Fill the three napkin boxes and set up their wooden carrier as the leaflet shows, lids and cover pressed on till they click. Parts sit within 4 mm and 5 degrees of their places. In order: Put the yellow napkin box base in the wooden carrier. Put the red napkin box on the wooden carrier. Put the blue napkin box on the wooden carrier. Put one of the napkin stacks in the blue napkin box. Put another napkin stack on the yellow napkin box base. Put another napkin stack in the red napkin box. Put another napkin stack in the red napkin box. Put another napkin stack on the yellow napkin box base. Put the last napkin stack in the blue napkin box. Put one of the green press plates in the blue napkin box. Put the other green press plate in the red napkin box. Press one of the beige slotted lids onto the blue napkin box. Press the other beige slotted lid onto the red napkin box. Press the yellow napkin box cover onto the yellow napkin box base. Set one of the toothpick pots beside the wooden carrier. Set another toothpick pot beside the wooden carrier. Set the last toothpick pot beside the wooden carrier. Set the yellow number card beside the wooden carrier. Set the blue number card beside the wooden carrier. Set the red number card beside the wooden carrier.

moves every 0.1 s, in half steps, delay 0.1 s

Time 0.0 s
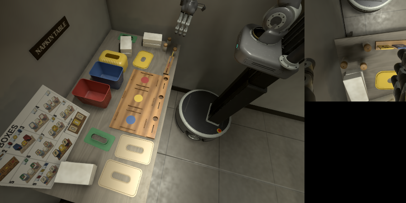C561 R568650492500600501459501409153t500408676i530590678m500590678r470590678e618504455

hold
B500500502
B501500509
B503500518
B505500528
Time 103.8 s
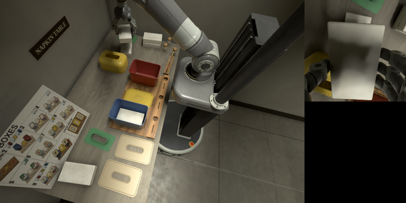C561 R462659478498600500598502522086t500442676i530551678m500551678r470551678e494552391

R526494400498472499500
R526500400498470499500
R526500400500470497500
R526500400500472497500
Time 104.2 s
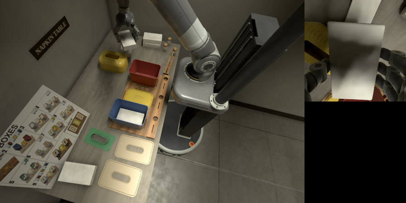C561 R467658456498600500590502543086t500442676i530551678m500551678r470551678e504541376

R524500399498472499500
R526500400498472499500
R526500400498472499500
R524500402498470499500
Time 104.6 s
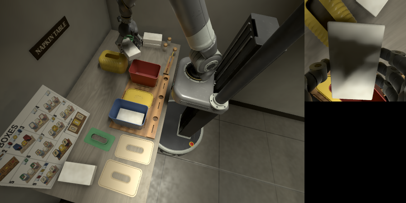C561 R473658434498600499579502562086t500442676i530551678m500551678r470551678e518531366

R524500402498470499500
R524498402498472499500
R524498402498472499500
R523500401498472499500
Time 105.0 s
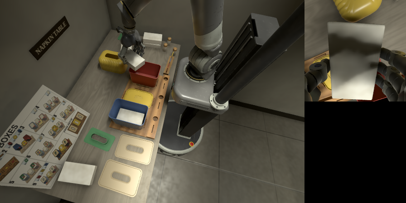C561 R478658412498600499563502578086t500442676i530551678m500551678r470551678e534523361

R523500401500472497500
R526498400498472499500
R526498400498472499500
R524500402500472500500
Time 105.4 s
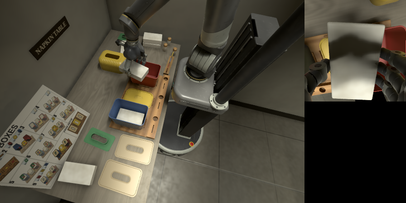C561 R483658390499600499544501590086t500442676i530551678m500551678r470551678e549519363

R522510405500472500500
R521524412498474499500
R513550442498484499500
R504572471497492500500
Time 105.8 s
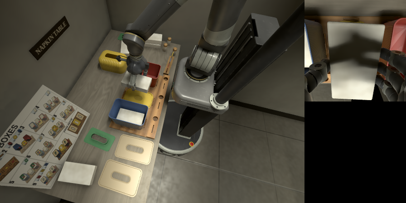C561 R487664372499600500527501596086t500442676i530551678m500551678r470551678e550519359

R501588490
R499594502
R500584506
R502570504
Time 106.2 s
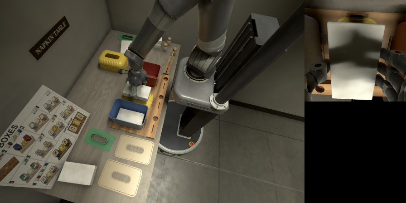C561 R487682370500600499525501597085t500442676i530551678m500551678r470551678e536525349

R502550504
R500532503
R500518503
hold
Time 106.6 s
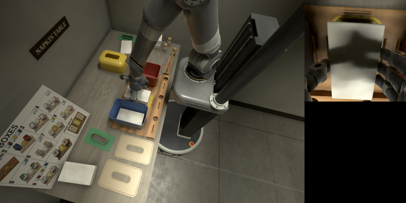C561 R487692370500600498526502597085t500442676i530551678m500551678r470551678e523531348

hold
hold
hold
R500502500
R502504501
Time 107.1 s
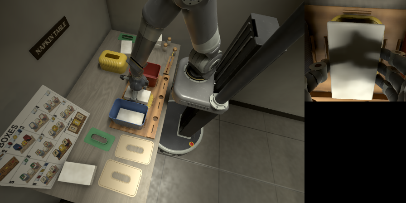C561 R487693371499600498526502597085t500442676i530551678m500551678r470551678e522532349

R502506501e495506493
R503508500
R503508500
R502508501500498500500
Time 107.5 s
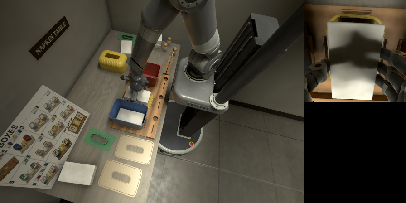C561 R488694371499600498526502597085t500442676i530551678m500551678r470551678e520533348

R502508501
R500510500
R500510500
R502508501
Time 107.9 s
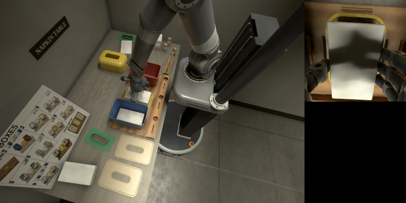C561 R488696371500600498525502597085t500442676i530551678m500551678r470551678e518534349

R500506500
R501508498
R500506500
R500498500
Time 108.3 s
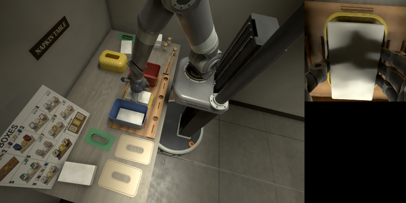C561 R488698371499600498525502597085t500442676i530551678m500551678r470551678e517535350

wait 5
Rt500506500i500497500m500497500r500497500
Rt500501500i500499500m500499500r500499500
Rt500499500i500501500m500501500r500501500
Rt500498500i500503500m500503500r500503500
Rt500497500i500504500m500504500r500504500
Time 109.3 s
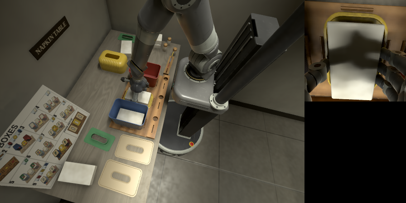C561 R488698371499600498525502597089t500441676i530553678m500552678r470552678e517534350

Rt500494500i500508500m500508500r500509500
Rt500493500i500509500m500509500r500509500
Rt500497500
hold
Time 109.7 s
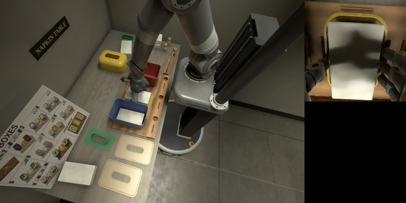C561 R488697371499600498525502597102t500435676i530561678m500561678r470561678e517534350

hold
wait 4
R500482500
R500462500
R503440500
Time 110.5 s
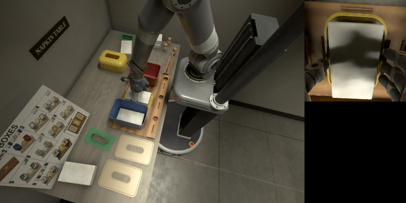C561 R487695371499600498525502597103t500436676i530562678m500562678r470562678e522532349

R501424498
R500414497
R500410500t500499500
R501412517i500501500m500501500r500501500
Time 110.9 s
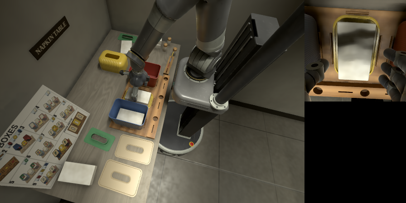C561 R488677370499600498525502597104t500436676i530562678m500562678r470562678e542522352

R504418538
R510444567501498498500t500499500
R517478594
R517498605501498498500
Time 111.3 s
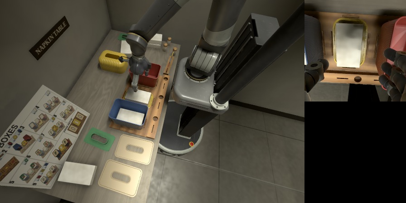C561 R490663381499600498524503597105t500435676i530563678m500563678r470563678e554517368

R516502607501496498500
R516502601
R514502597503498500500e458510485
R514502594503498500500
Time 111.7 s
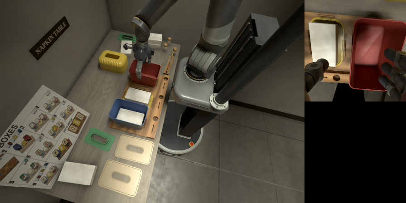C561 R494663404499600497522503598105t500435676i530563678m500563678r470563678e548518368

R514502594503498500500
R517502597501496498500
R517502597
R518502598503498500500
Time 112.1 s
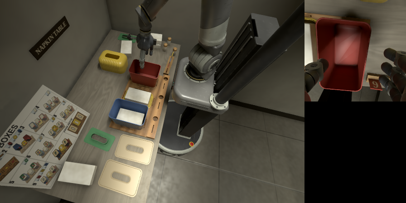C561 R497663425500600498519502598105t500435676i530563678m500563678r470563678e537521371

R519502601503498500500
R519500604502498501500
R517502605500496500500
R517502605
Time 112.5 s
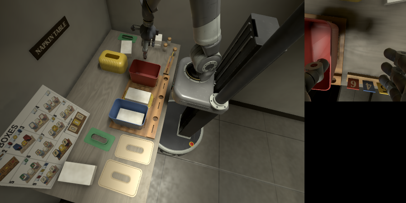C561 R501664448499600498517502598105t500435676i530563678m500563678r470563678e526526382

R517502605503498500500
R519502604503496500500
R520502602
R519502604502498501500e475534566
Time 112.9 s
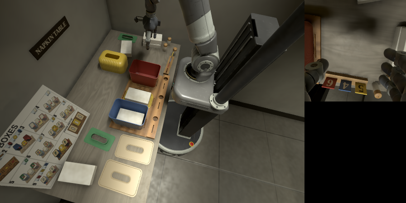C561 R504664469500600498515502599105t500435676i530563678m500563678r470563678e519531393

R519502604502498501500
R520500605502498501500
R519500606502496501500
R519506604
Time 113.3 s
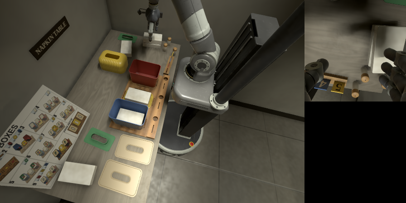C561 R509664495500600498513502599105t500435676i530563678m500563678r470563678e514542413

R517526594503498500500
R513546577
R506558545
R503558515503500503500
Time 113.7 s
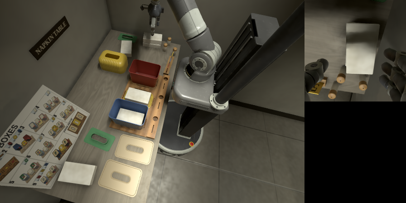C561 R512670513501600497511503599105t500435676i530563678m500563678r470563678e513551426

R500546500e488520511
R500528497
R500512497
hold
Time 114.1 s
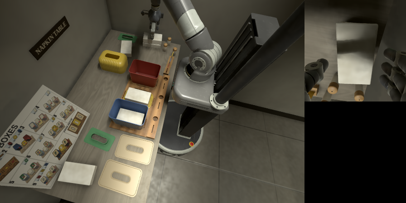C561 R512681515500600498511502599105t500435676i530563678m500563678r470563678e511557430

R500500500
hold
hold
R500506500
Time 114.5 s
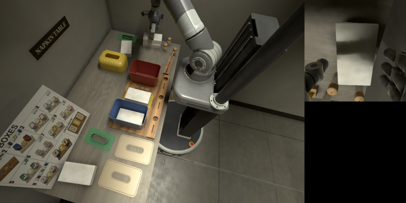C561 R512681515500600499511501599105t500435676i530563678m500563678r470563678e511557430

R500516500
R499526502
R499530502501498498500
R499530502
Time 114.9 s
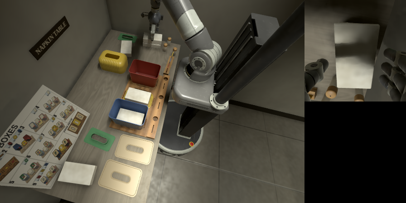C561 R512685515500600499511501599105t500435676i530563678m500563678r470563678e510560432

R497526500
R500520500
R500512500
hold
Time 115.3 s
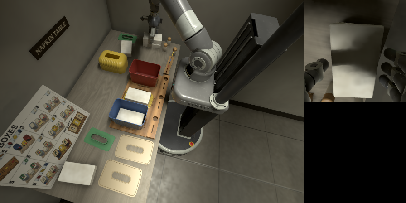C561 R512690515500600499510501599105t500435676i530563678m500563678r470563678e509562433

hold
Rt500501500i500499500r500499500
Rt500505500i500494500m500495500r500494500
hold
Ri500494500r500494500
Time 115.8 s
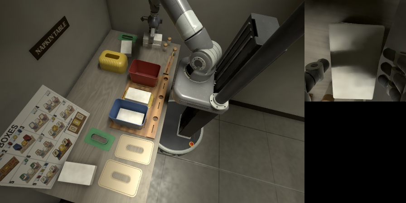C561 R512691515500600499510501599099t500438676i530559678m500560678r470559678e509562433

Ri500494500m500495500r500494500
Rt500502500i500494500m500495500r500494500
Rt500503500i500494500m500495500r500495500
Rt500504500i500495500m500495500r500495500
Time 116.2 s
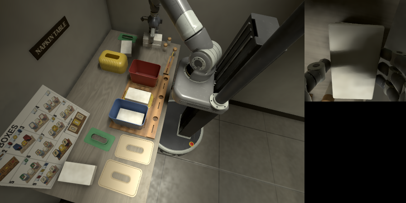C561 R512691515500600499510501599091t500440676i530552678m500554678r470552678e509562433

Rt500504500i500495500m500495500r500495500
Rt500499500i500500501m500495500r500500501
Ri500501500m500495500r500501500
Rt500504500i500498500m500499500r500498500
Rt500509500i500496500m500498500r500496500
Rt500513500i500494500m500496500r500494500
hold
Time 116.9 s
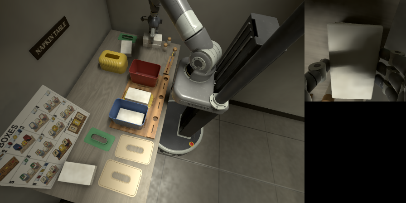C561 R512691515500600499510501599086t500442676i530550678m500551678r470551678e509562433

Rm500495500
R500490500
R500476500i500494499r500494499
R500458500
R501440498
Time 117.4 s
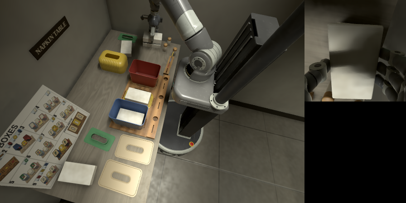C561 R512685515500600499510501599086t500442676i530550678m500551678r470551678e510559431

R500422494
R499408486
R495410466497502500500
R492426442
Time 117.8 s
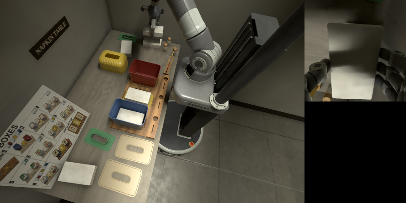C561 R511667511500600499511501599086t500442676i530550678m500551678r470551678e514548423

R487452420498504499500
R485474405e503454420
R484490396498504499500
R485498395498504499500
